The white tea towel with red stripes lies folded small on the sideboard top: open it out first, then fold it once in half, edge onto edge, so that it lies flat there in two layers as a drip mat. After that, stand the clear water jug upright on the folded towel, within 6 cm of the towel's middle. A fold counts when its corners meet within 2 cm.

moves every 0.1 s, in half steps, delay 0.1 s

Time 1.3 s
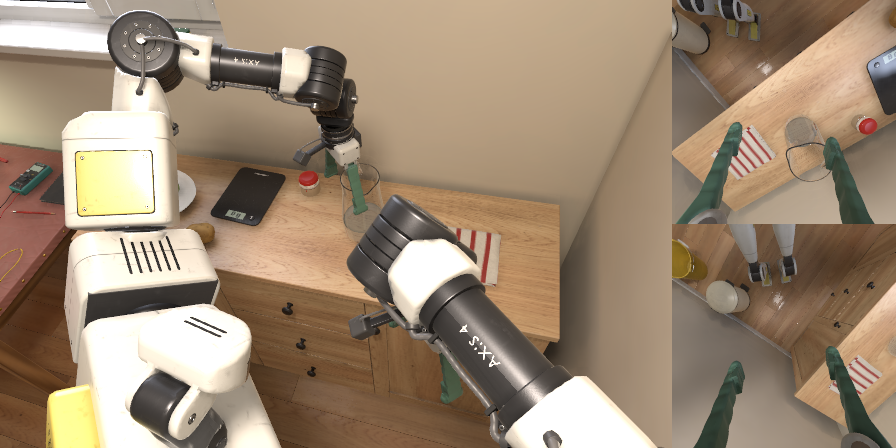C551 R512678323500600500451500587124e538595256 L480697432500600500451500587124e411595417

hold
L502500504500496500500
L503498510500490500500
L506496518500482500500
L508496525500476500500
L509496529500472500500
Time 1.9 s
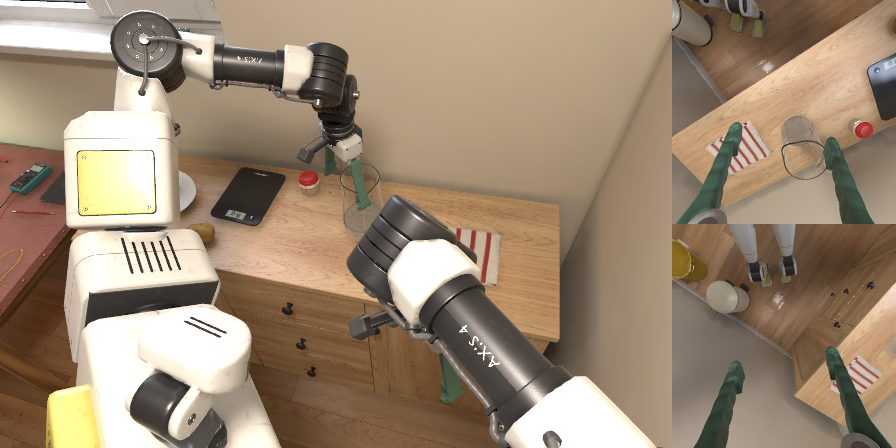C551 R512678323500600500451500587124e538595256 L481697434500600500442500582124e412595417

L509496531500470500500
L507500535500468500500
L507504537500468500500
L510510543502468500500
L512514547502470500500
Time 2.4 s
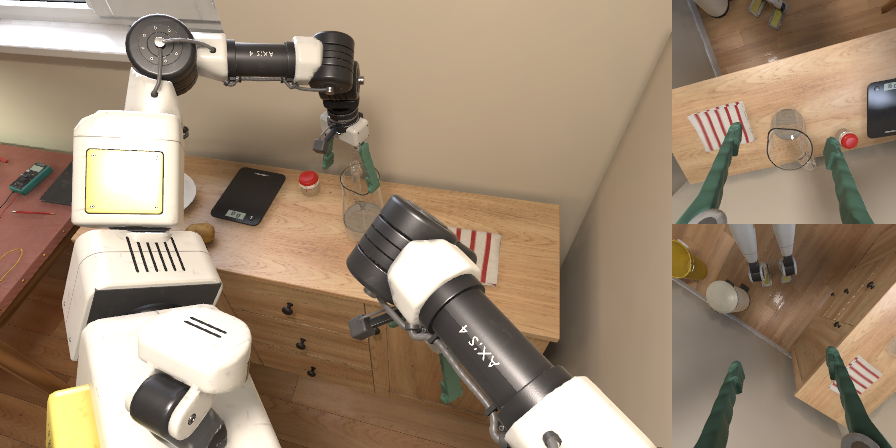C551 R512678323500600500451500587124e538595256 L483697444500600499421500561124e416597418

L512516549500470500500
L514516547500470500500
L514516541502476500500e523528512
L511512531502482500500e517528513
L506506520502488500500e509518507
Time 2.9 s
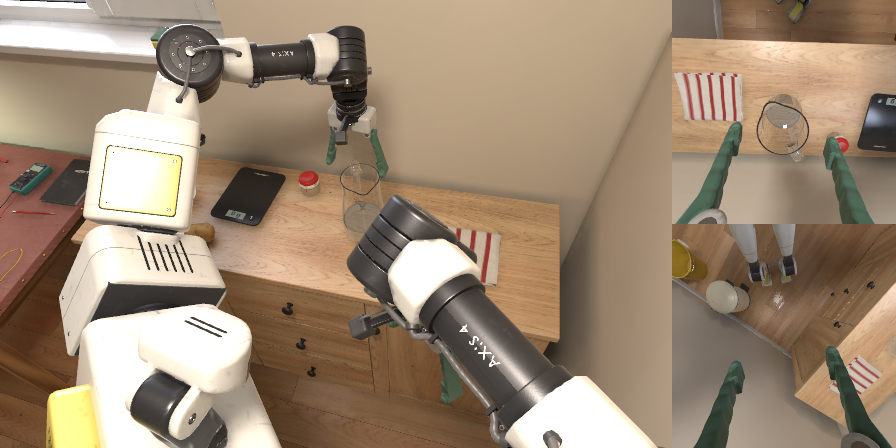C551 R512678323500600500451500587124e538595256 L487701456500600499408500539124e424603421

L503502508e502506502
hold
hold
L500504500
L500522500
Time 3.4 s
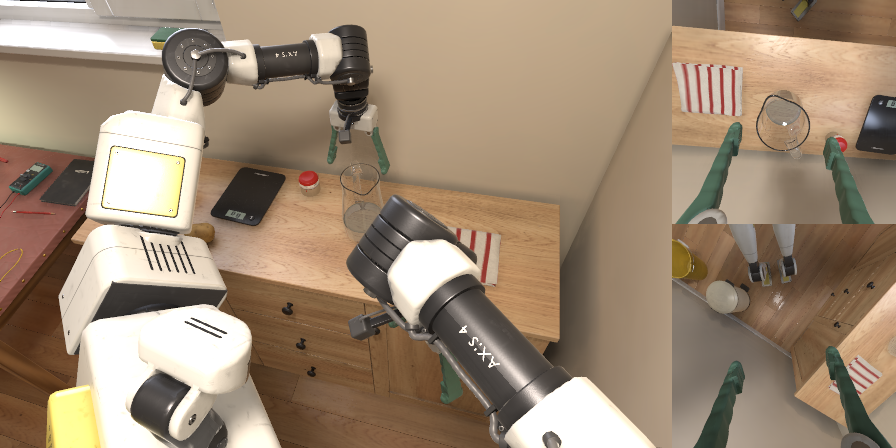C551 R512678323500600500451500587124e538595256 L487702458500600500406500535124e425606421

L498542498
L498554496
L500558498
L498560498e496540520
L500558500e494542521
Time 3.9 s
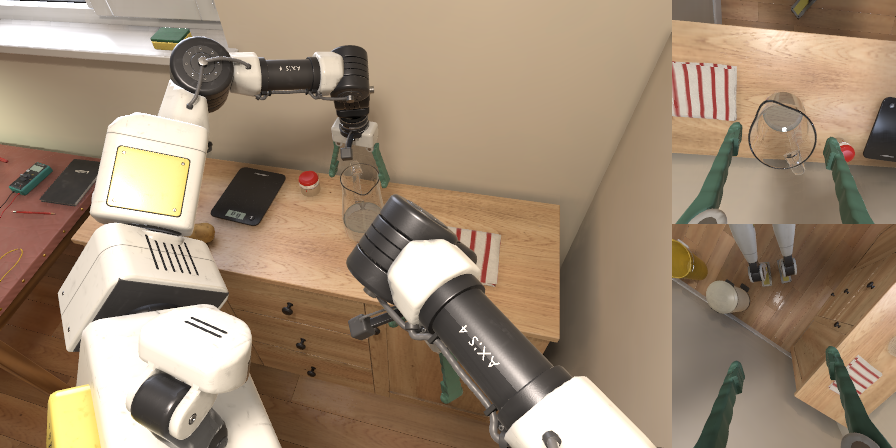C551 R512678323500600500451500587124e538595256 L487715457499600500406499535124e425611424

L500546502e497532514
L500532500
L500516498
hold
hold
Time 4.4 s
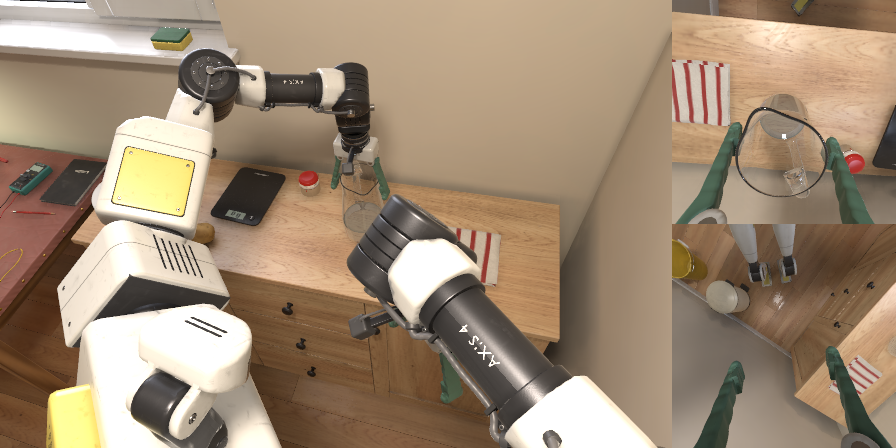C551 R512678323500600500451500587124e538595256 L487724457500600500406500535124e425619428

L500498502500500500460
L500500502500500500460
L500500500500500500460
L500500498500500500460
L498500500500500500460
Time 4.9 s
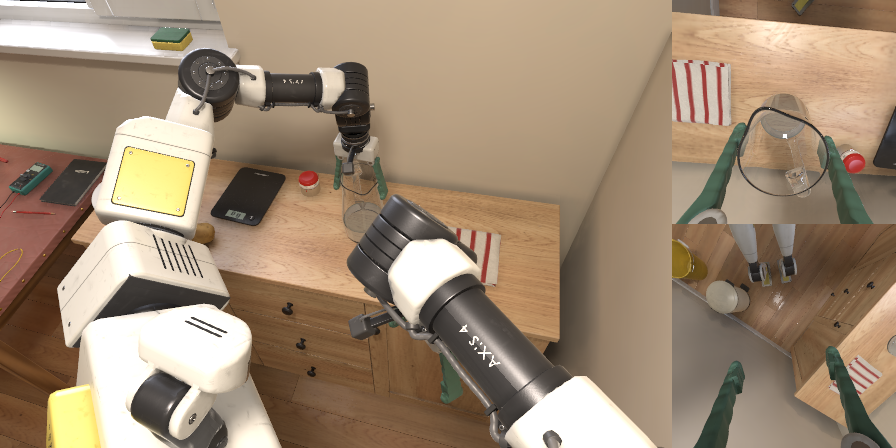C551 R512678323500600500451500587124e538595256 L487724457500600500406500535108e425618428

L498502500500500500490
L496502500500500500490
L496502500500500500490
hold
hold
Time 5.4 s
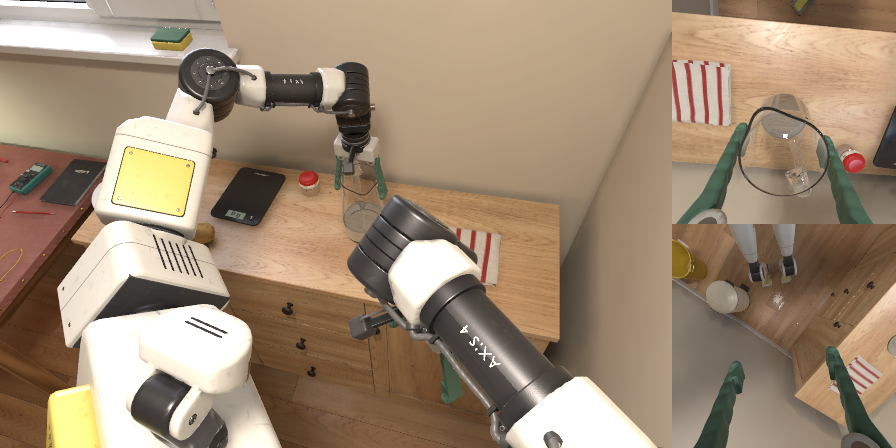C551 R512678323500600500451500587124e538595256 L487724457500600500407500535107e425618428

hold
hold
L498490500
L498480500
L498468502
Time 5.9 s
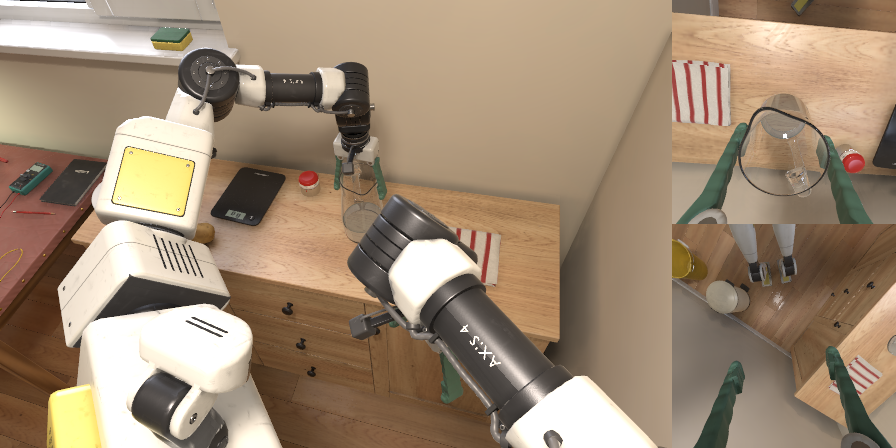C551 R512678324500600500451500587124e538595256 L487723457499600500406500535107e425618428

L500462500
L502464498
hold
hold
hold
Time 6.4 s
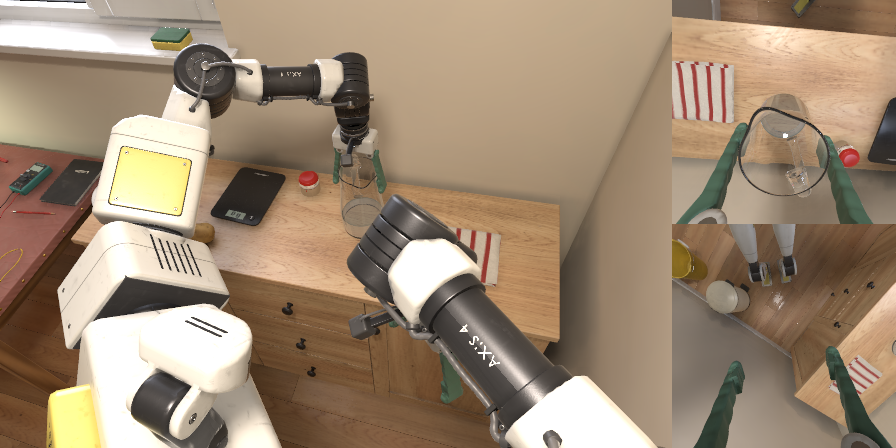C551 R512678323500600500451500587124e538595256 L487718458500600500406500535107e424616427

R497502506502506504500 L480492502
R493504513505512508493e506502495 L460492504
R488508521509520509500e507500491 L438494504
R487508529511526513489e511504489 L424494503
R487510533511528515500e515510489 L414492502
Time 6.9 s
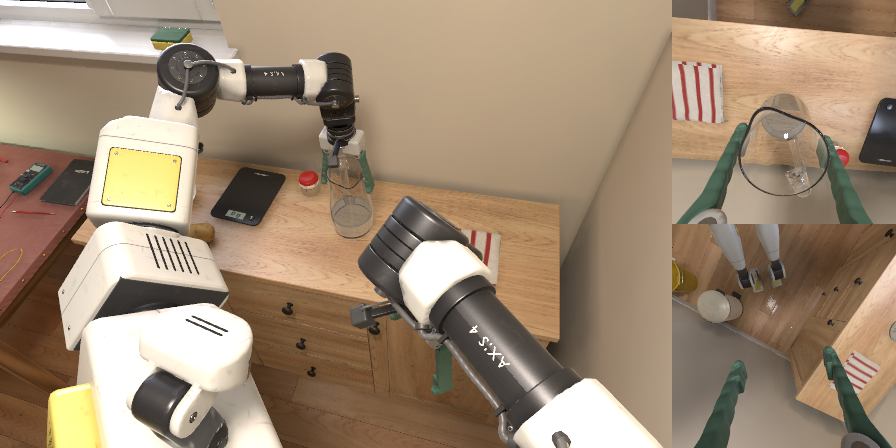C551 R510679328495600505462494592114e539595256 L477719459500600501407500535107e416616428

R489510535513530515495e519512486 L414488502
R487510535514530517500e525524488 L414486500e416504502
R487508535514530517495 L412486500e419498493
R487508537513530515500 L414490502e427492489
R487506539513530515495 L416492506e432492486
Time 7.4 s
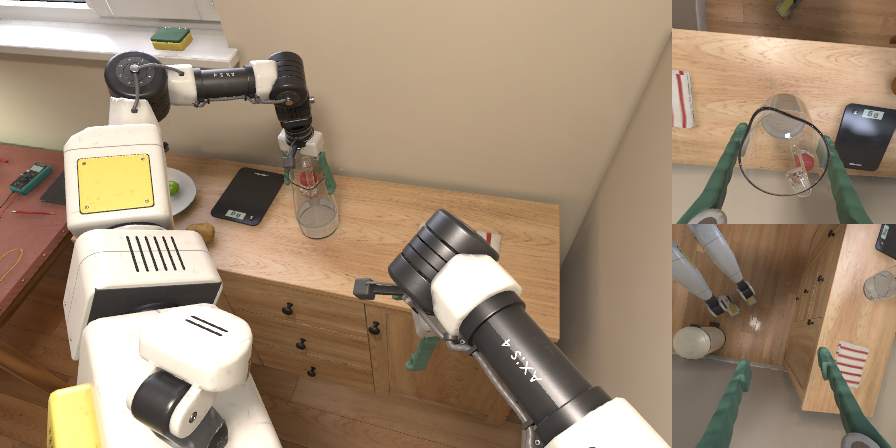C551 R507682338483597519492479598102e545600254 L453718460500600500407500536107e392618429

R487506537514530517500 L414492506e428506486
R487506535514530517495 L420494503e429522488
R487506535513530515500 L444504499e455516492
R489508537513530515495 L470516501e481498494
R491510539514530517500 L488516501e498496498
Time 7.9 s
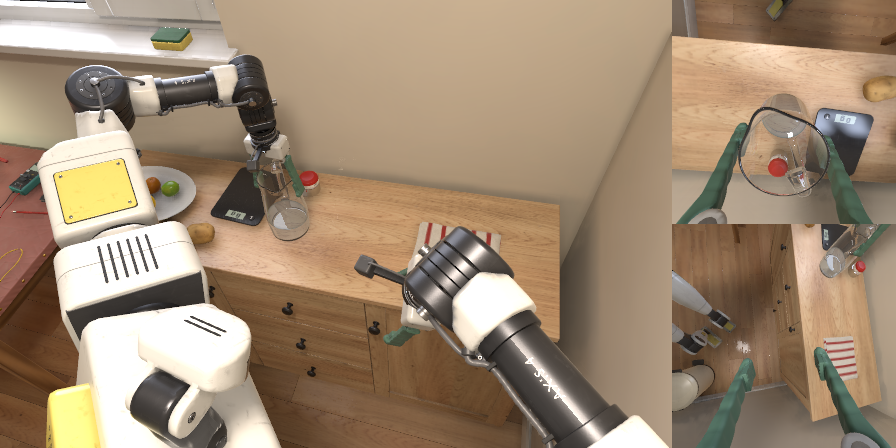C551 R503684349477591536523470592089e551611253 L433721461500600500407500536107e374621426

R493512539514530517495 L498510500e504500502
R491512537513528515500 L502500500e504500502
R491508533513528513500
R490506527509522511500
R496504520507514507500
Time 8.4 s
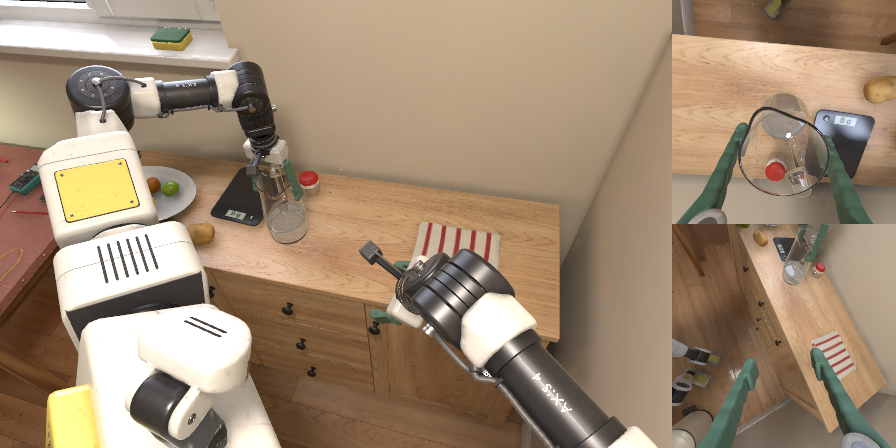C551 R501687359477582552552465578082e555621255 L432724461500600500406499535107e374621426

R499502510504508504500
R500500502502504502503
R500500498502500500503
R500500498500500500503
R500500500500500500495
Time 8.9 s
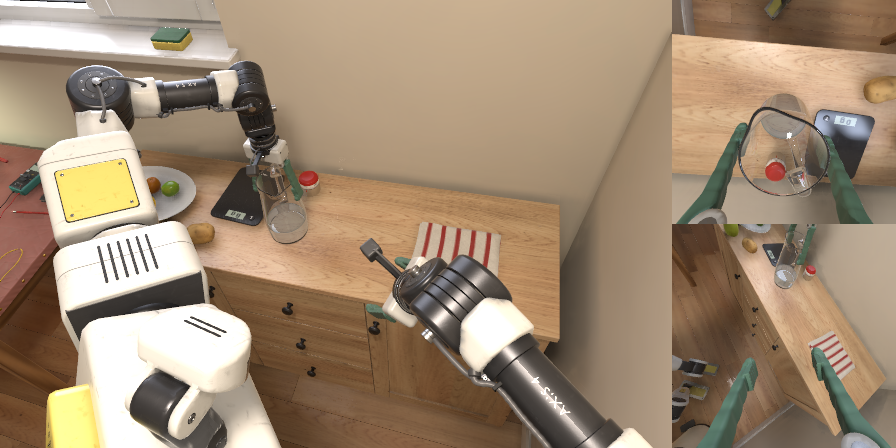C551 R501687361477580555557465574085e556624255 L432724461500600500406500535107e374621426

hold
hold
hold
hold
L500504500500500500517
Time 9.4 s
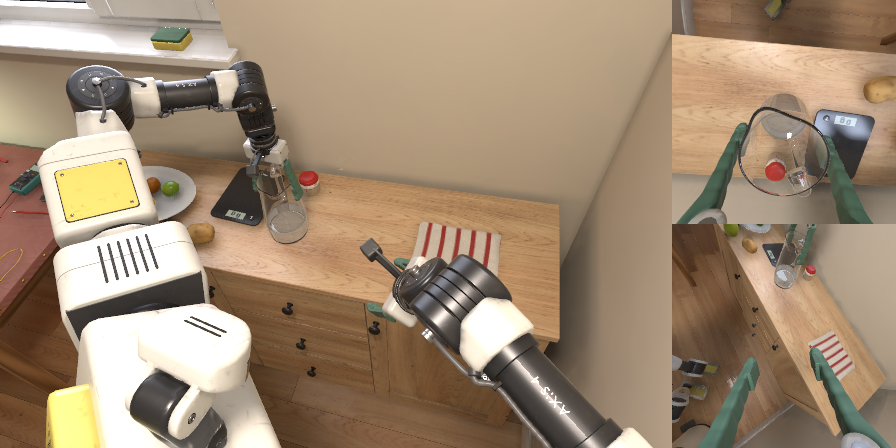C551 R501687361477580555557465574079e556624255 L432724461500600500406500535107e374621426

hold
hold
hold
hold
hold
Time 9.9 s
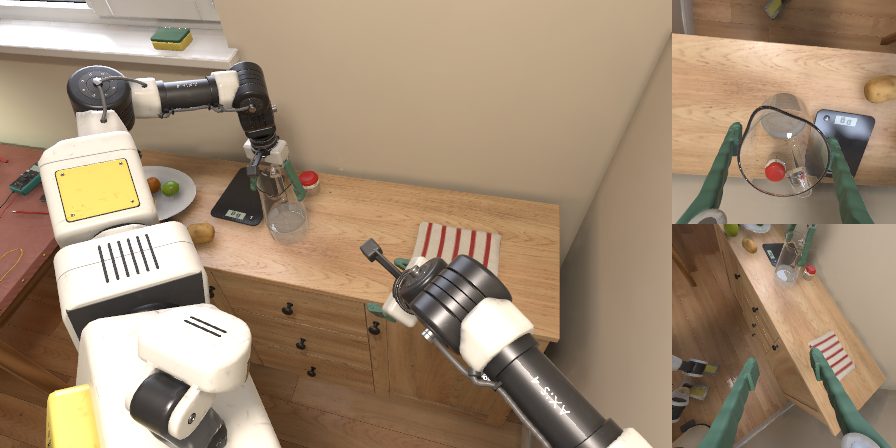C551 R501687361477580555557465574079e556624255 L432724461499600500406499535124e374622427

L500494500e500490496
L502482500e501478492
L502460498e505460486
L500438496e506444477
L504422496e508438473
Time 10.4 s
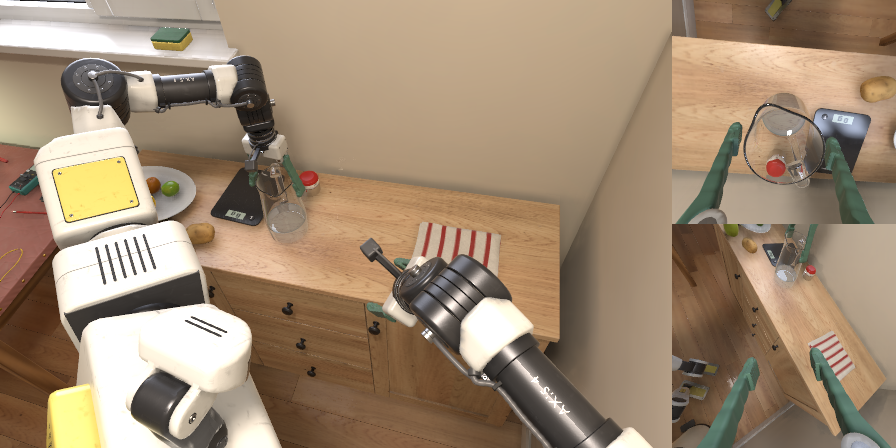C551 R501687362477580555557465574079e556624255 L433718461500600500406500535124e374617425

L511420491500502498500e510440473
R502502502500502502503 L533436487502504498489e520448478
R506506503502508504503 L564466480506508497500e535464491
R513510509507516507494 L588488476508512495481e546478500
R517514514509524513500 L596496473509514493500
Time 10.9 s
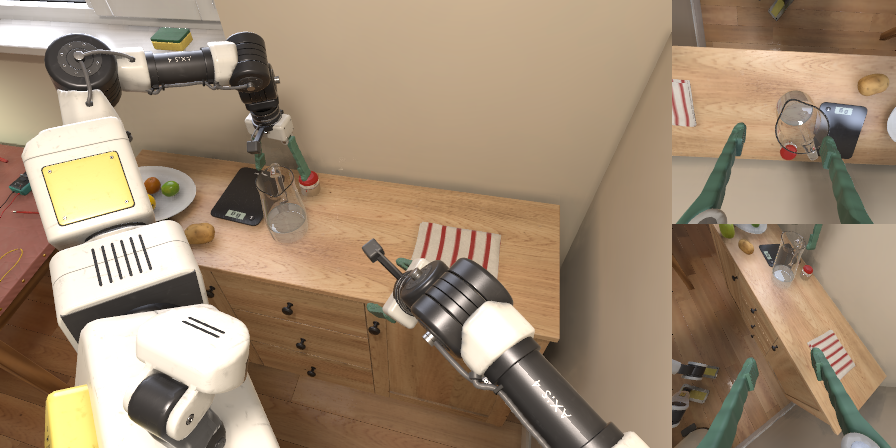C551 R501688362478579557561465571082e557625255 L443702457502600504408500540108e379602419

R518518516511528515487 L596500471511514493490
R518518518513530515500 L596500471511512493500
R518518518513530515495 L596498471509512493488
R520518518513530515500 L596496471509514493500
R518518518513530515495 L596500471509514493490e558498501
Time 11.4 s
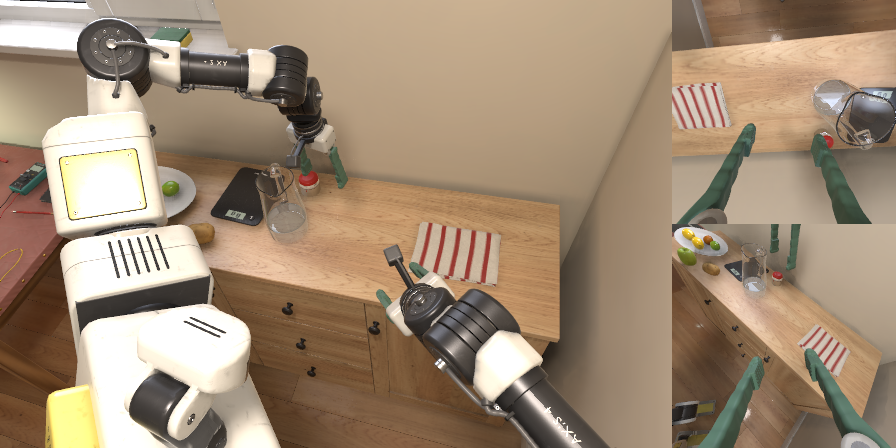C551 R506693367485569571582469548064e561636252 L470702449508599513414500551084e396598419

R518518516512530517500 L594506471507514493500e557514509
R518518516512530517496 L594514473507514493492e560528517
R520518516513530515500 L594518473505512493500e564538518
R522518516513530515496 L594522473504510496493e570546518
R522520516511530515500 L594526469502512498500e576552515
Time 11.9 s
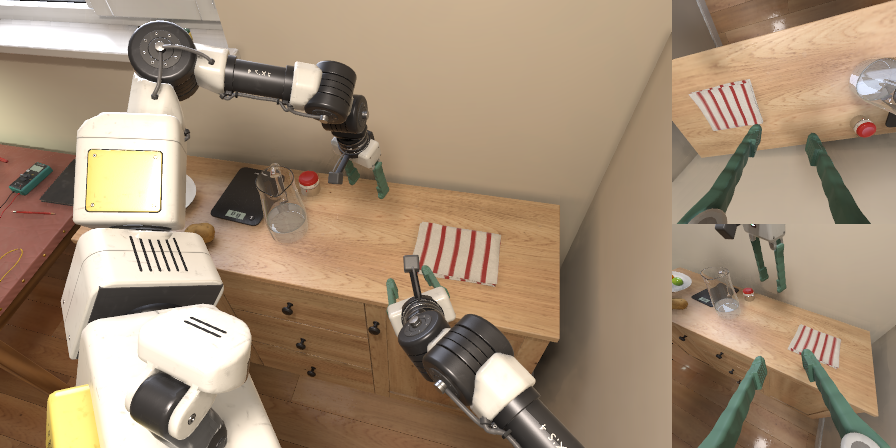C551 R512698371497559581596479519052e562647251 L496705441514597518421500561067e414602421

R522518518513530515495 L591534468500512500496e581548507
R522518520513530515500 L585542468498510500500e582546499
R520518520511530515495 L583544468498508500495e578554497
R518518518511530513500 L580542471498510500500e574550491
R515514515511526511500 L568536476498508500500e563538486
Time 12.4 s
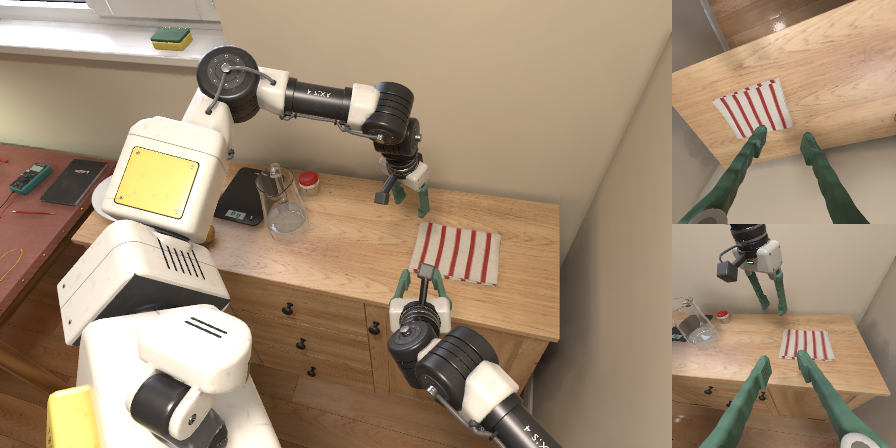C551 R518703377513551585599493489041e561658254 L520715433514598516427500568053e437616422

R513510509509520509500 L551526481498506500500e549532488
R506506503505512506500 L531516489e526526496
R502502500502504502500 L514506497
R500500500502500500503 L502500500500502498503
R500500500500500500503 L500500500500502498503
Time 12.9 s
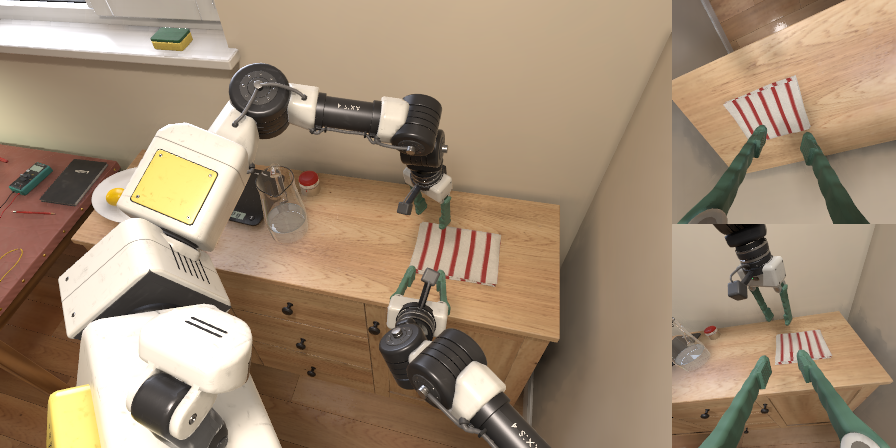C551 R520705378521547586597500476041e559664257 L530720429514598514430500571053e449623419

R500500500500500500503 L500500500500500500496
R500500500500500500503
R500500500500500500495
hold
hold
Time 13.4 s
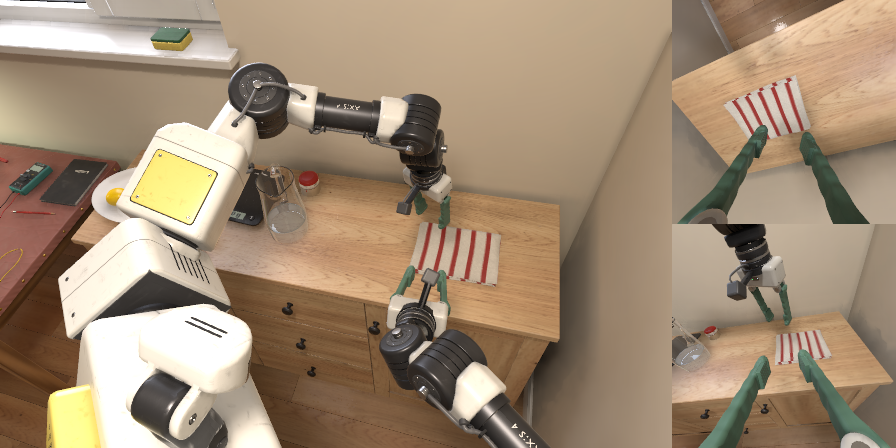C551 R520705378521547586597500476044e559664257 L530720429515598514430500571051e449623420

R500500500500500500506
hold
hold
R500506500e500512498 L504504500
R500518500e500540496 L504516500e506516499
R502534500e500568496 L502532498e504528502
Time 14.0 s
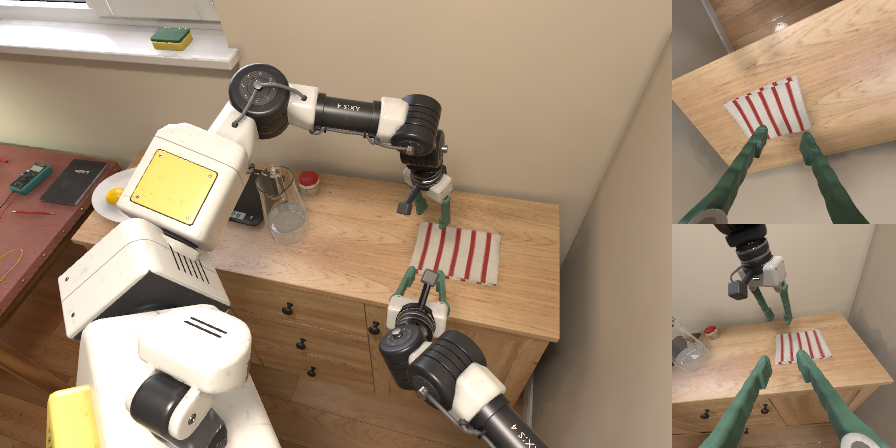C551 R520706379521547586597500476039e559665256 L531721429515598514430500571051e449623420

R502546500500500502500e500582496 L500546500e504534502
R500554500e498584496 L500554502e504536502
R500546500500500500500e498574500 L500546500e504534502
R500542500e498566502 L500542498500500500500e504532502
R500542500e498564502 L500542500e504532502
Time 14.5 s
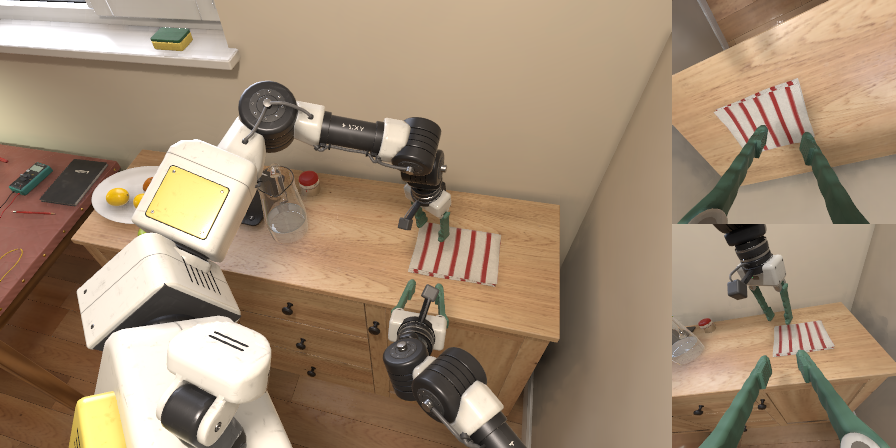C551 R520719378520547586597501477039e559686256 L531734429514598514430500571051e450632420

R500540500e498562502 L500538500e502532502
R500538500e498560502 L500538500e500530502
R498536500e498560504 L500534502e500528502
R500524500e497556508 L500524500e498524502
R500510500500500498500e497536506 Le498510500
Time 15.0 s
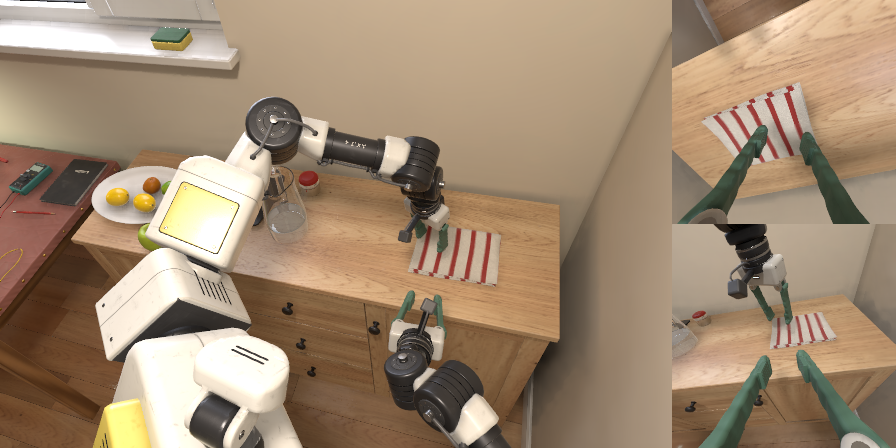C551 R520730378520547586597501477039e559703256 L531745429514598514430500571051e451641421

R500500500 L500500500
hold
L500502500500500500500
hold
R500504502 L500504500500500500505
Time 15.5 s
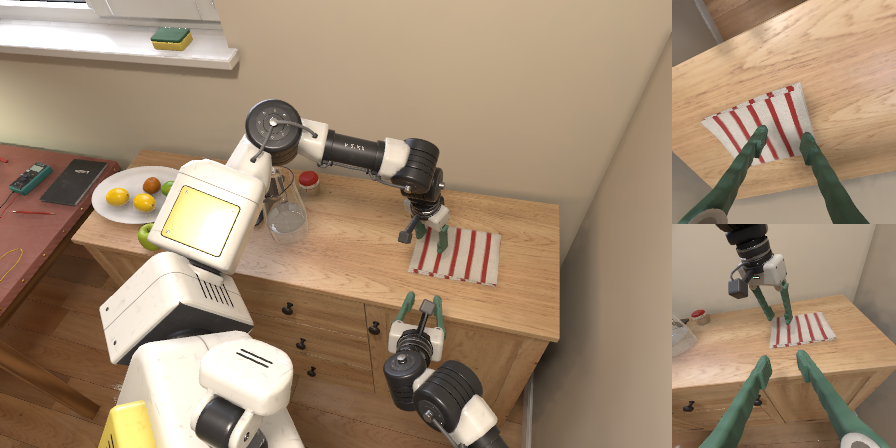C551 R520730378521547586597500477039e558707257 L531745429514598514430500571051e451642421

R501510508504500500500 L500522498e501522508
R502518518508500499500 L500542496e501544516
R505528528510500499500e495526486 L502554498502500500500e503552516
R505532536510500497500e491530491 L506554497e505554514
R503532532512500497500 L504546496e505548512
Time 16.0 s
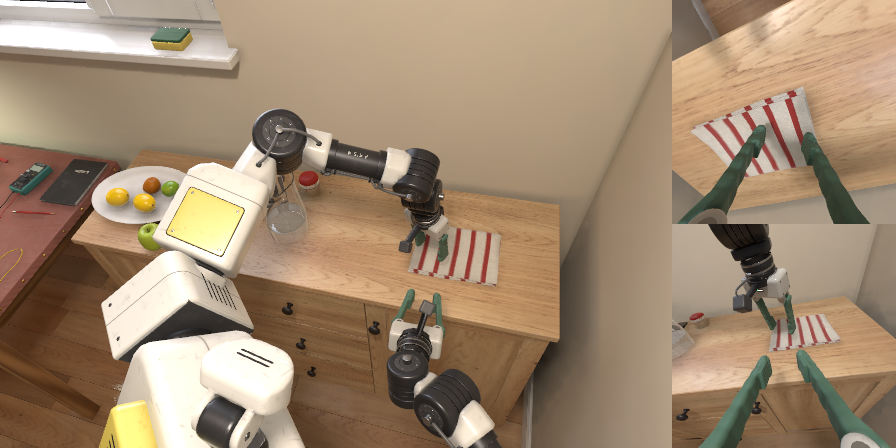C551 R521735383521543588597500476039e558710256 L531754429515598515430500572056e452650423

R503524528512500497500 L502532498e501534510
R504516518 L502518500e501520506
L500508500
hold
hold
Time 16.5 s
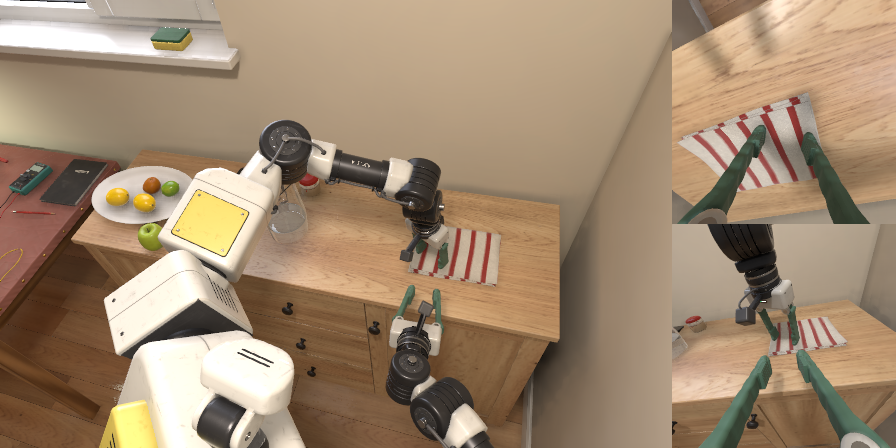C551 R521739388522537590597500476039e557712257 L532760428515598515430499572056e453658425

L500502500
L500504502500500500495
L498504502
hold
L500502500
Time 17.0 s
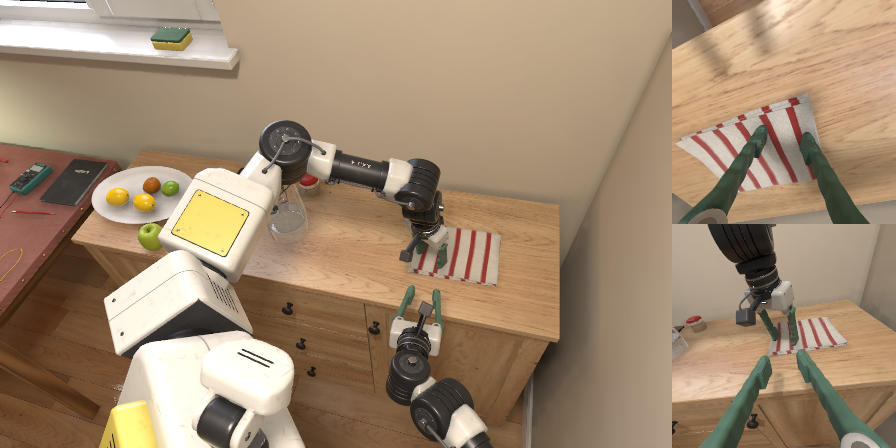C551 R521739388522537590597500476039e557712256 L531761428515598515430499572051e453658425

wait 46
L500500500500500498496
hold
L500502502
hold
hold
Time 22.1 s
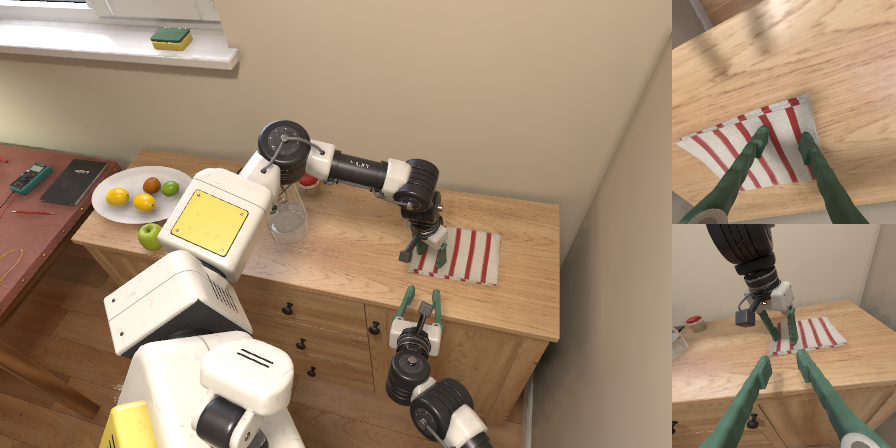C551 R521739388522537590597500476039e557712256 L531761429515598515430500572047e452659425

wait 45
L500502500500500500496
hold
hold
hold
hold
hold
hold
hold
L500502500500500500496
hold
hold
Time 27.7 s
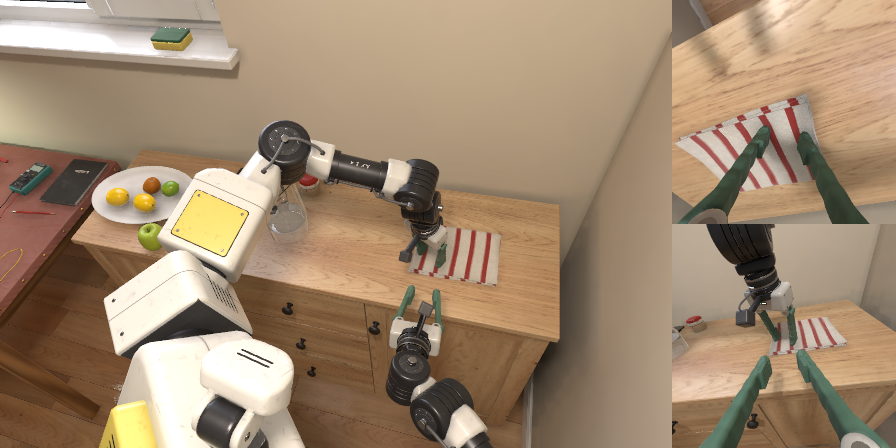C551 R521739388522537590597500476039e557712256 L531761429515598515430500572043e452659425

hold
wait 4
L500502502500500500516
L502502502
hold
hold
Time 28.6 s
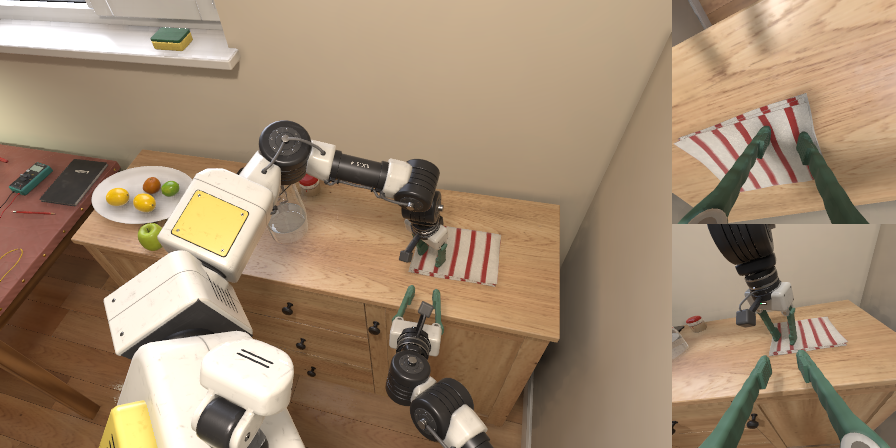C551 R521739388522537590597500476039e557712256 L532761429515598515430500572045e453659425

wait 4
L498504502
hold
L498504502500500500490
L500506500500500500490
L500506500500500500490
L500506500498500500490
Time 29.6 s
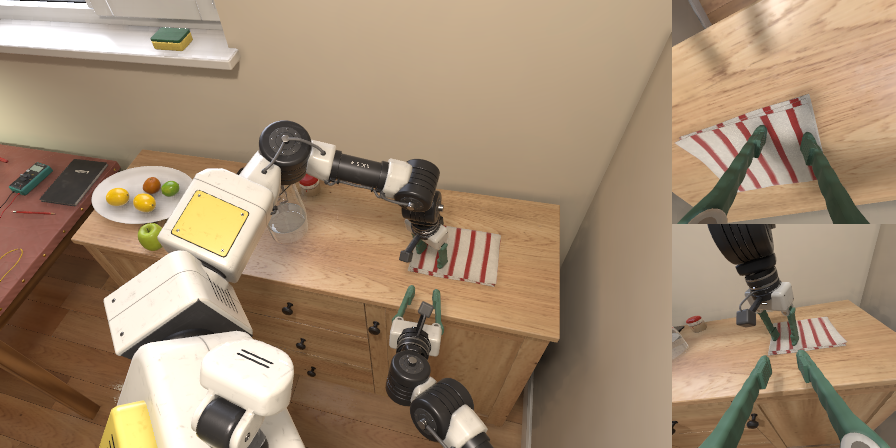C551 R521739388522537590597500476039e557712256 L532761429515598515430500572049e453659425

L500506500498500500490
L500506500500500500490
L500506500500500500490
L500504500500500500495
hold
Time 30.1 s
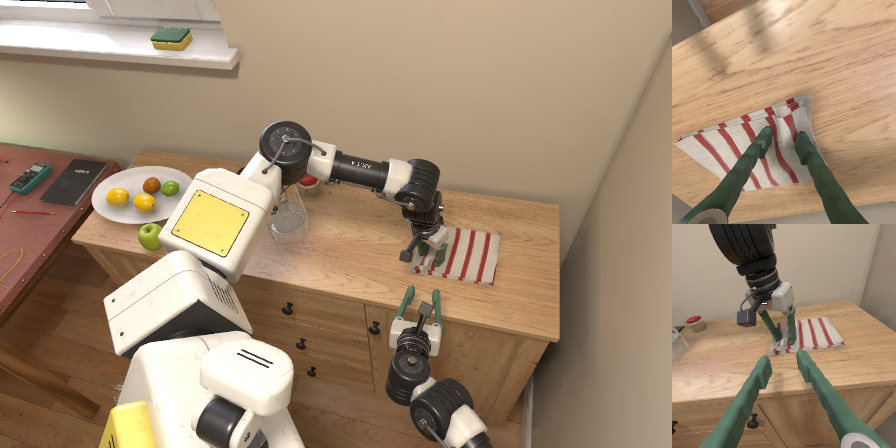C551 R521739388522537590597500476039e557712256 L532761429515598515430500572035e453659425

L500504500
hold
hold
L500504500500500500490
hold
L500504500500500498496
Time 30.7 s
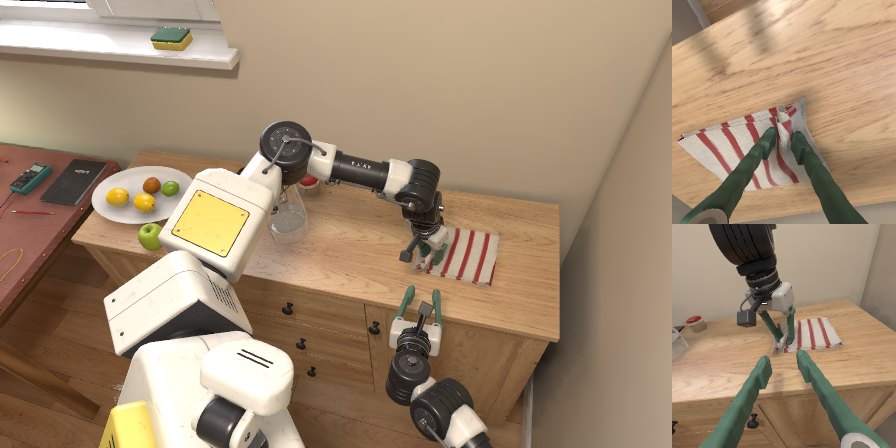C551 R521739388522537590597500476039e557712256 L531761429515598515430499572021e453659425

hold
hold
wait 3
L500500500
L500496500
L500492500
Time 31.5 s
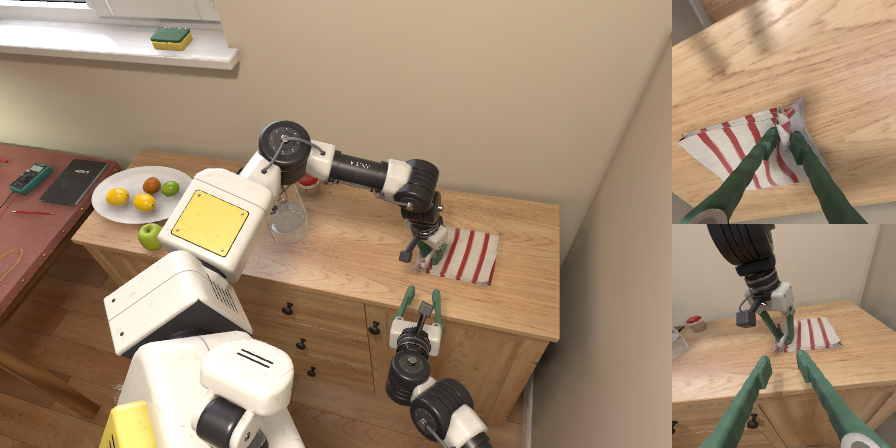C551 R521739388522537590597500476039e557712256 L531761429515598515430500572019e452659425

L500490500
hold
hold
hold
hold
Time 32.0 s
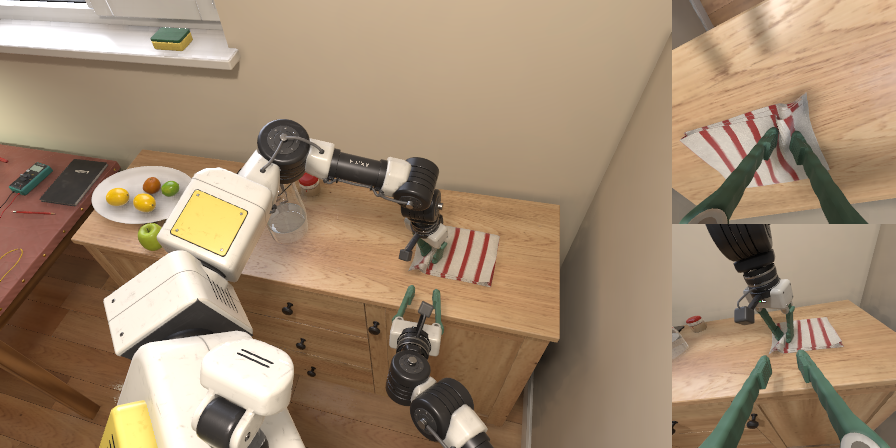C551 R521739388522537590597500476039e557712256 L531760429515598515430500572019e452658425

L502498500
L502494500500500500490
L500494500
hold
hold
hold
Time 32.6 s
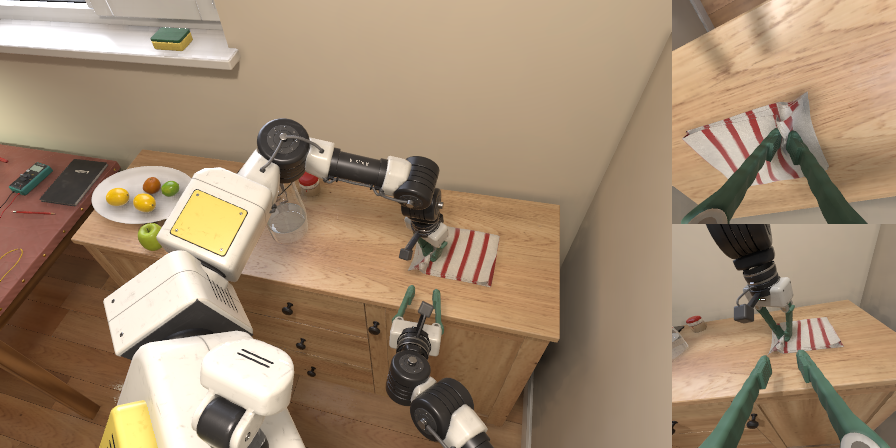C551 R521739388522537590597500476039e557712256 L532759429515598515430500572008e452657425

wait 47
L500500500500500500495
hold
hold
hold
hold
hold
hold
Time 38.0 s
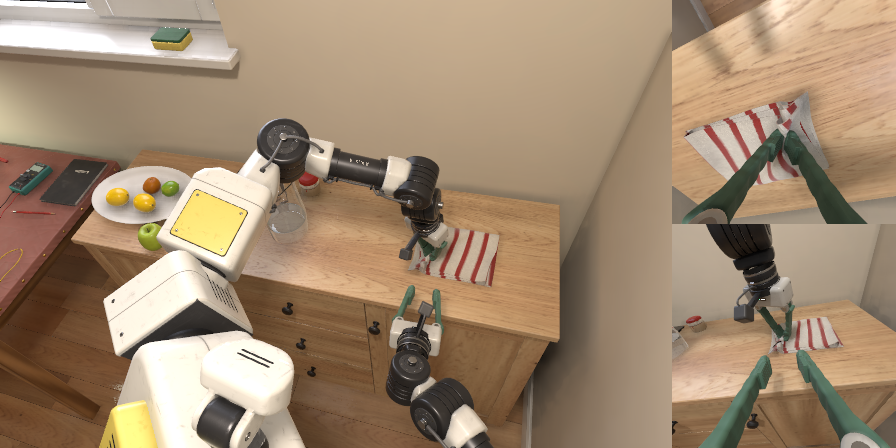C551 R521739388522537590597500476039e557712256 L532759429516598515430500572002e452657425

hold
hold
hold
hold
hold
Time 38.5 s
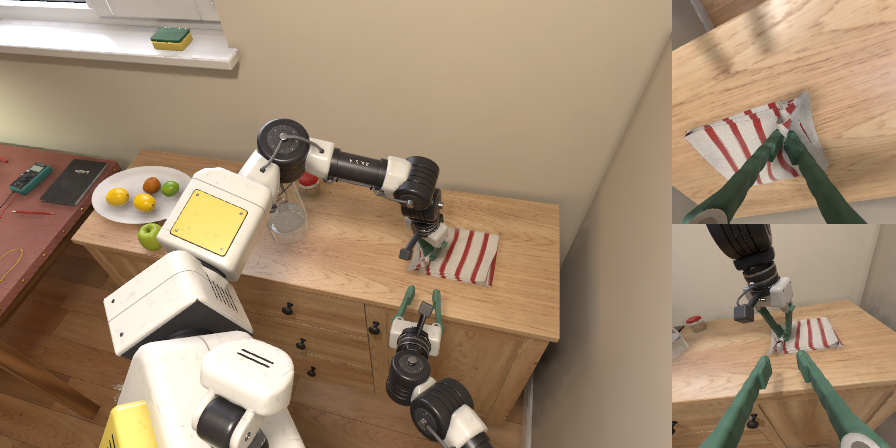C551 R521739388522537590597500476039e557712256 L532759429515598515430500572002e452657425

hold
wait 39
L502478502
L507456505
L507438509
L507428509
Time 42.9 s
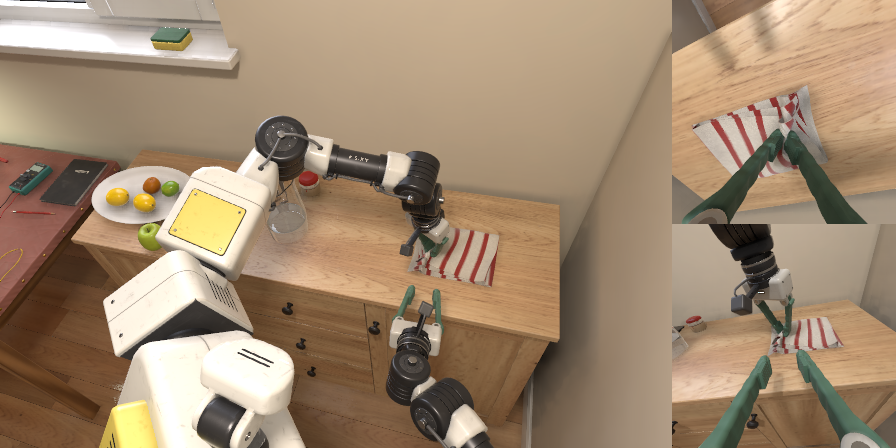C551 R521739388522537590597500476039e557712256 L532754429516598515430500572002e452655424

L505418506504502498500
L500412502507502493500e478460498
L492408501509504491500e464460503
L488404499509504489500
L488400495511504489500e455436492
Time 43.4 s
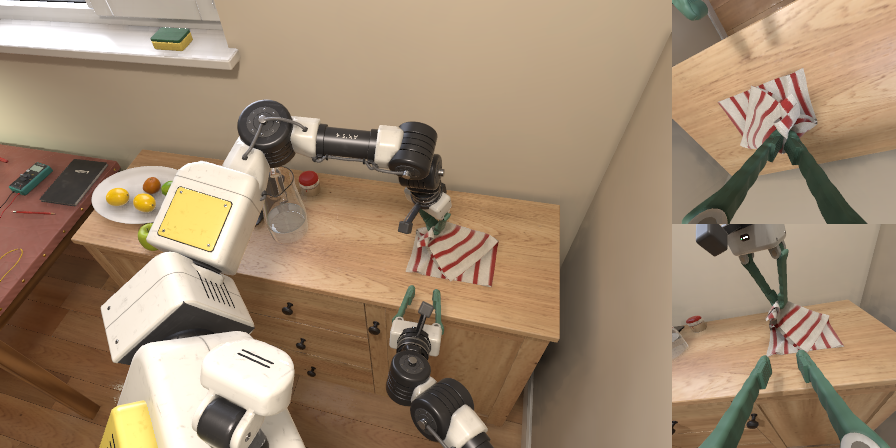C551 R521739388522537590597500476039e557711256 L532731431521596519432500573002e446643424

L487400493513504489500e455436488
L487398491513504487500e453444488
L485398491511504487500e450440482
L487400493511504487500e452442480
L491402493513502485500e459458486
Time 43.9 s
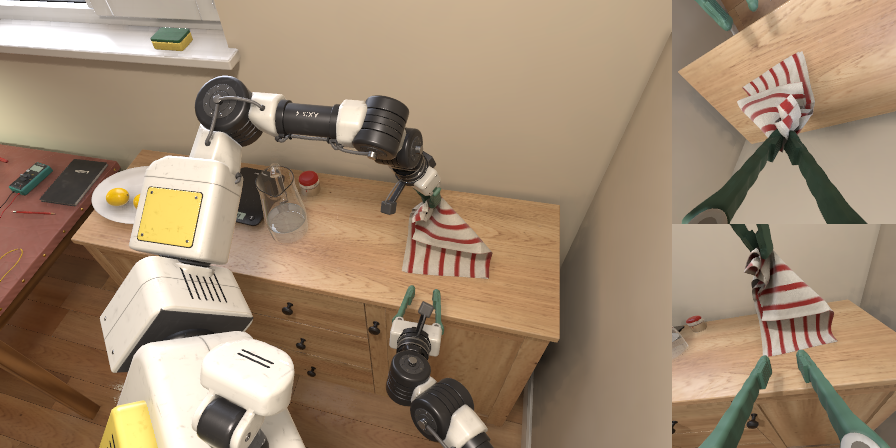C551 R521740388522537590597500476039e557712256 L529703429534590529435500576002e432627421

L493404491513502485500e458456480
L493404491513504487500e457448472
R500500500 L489400489513504487500
L487402489513502485500
L489424491511502487500
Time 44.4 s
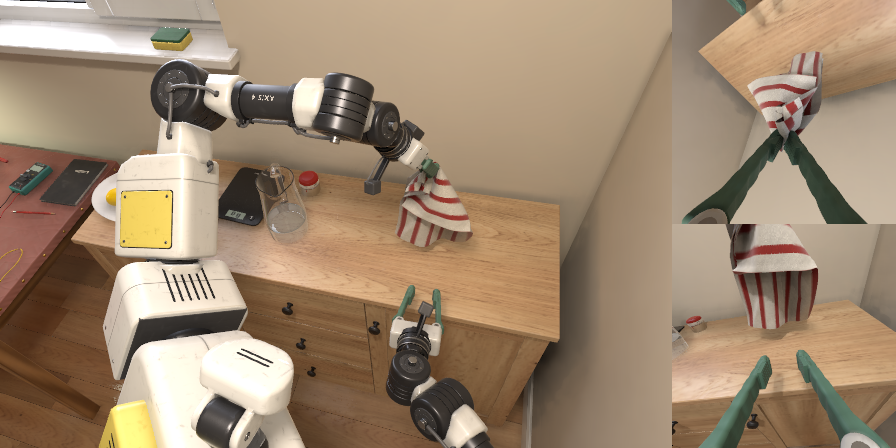C551 R521739388522537590597500476039e557711256 L526676426547580538437500578002e420614415

L493446495507502491500
L498472496e489484487
hold
hold
hold
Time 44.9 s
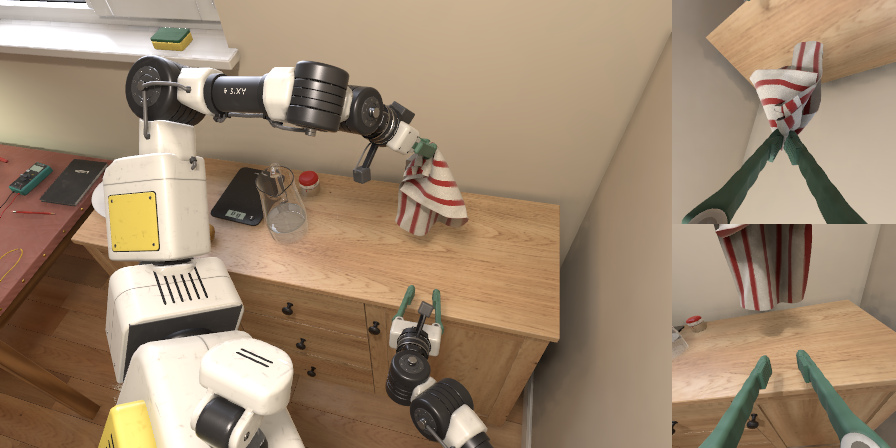C551 R521739388522537590597500476039e557711256 L524663424553574542438500579002e414610412

hold
hold
hold
hold
hold
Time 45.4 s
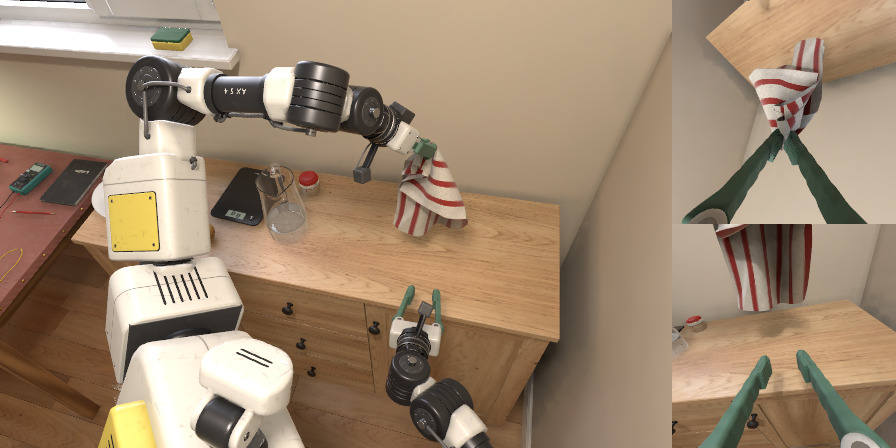C551 R521740388522537590597500476039e557711256 L524663425553574542438500578002e414610412

hold
hold
hold
hold
hold
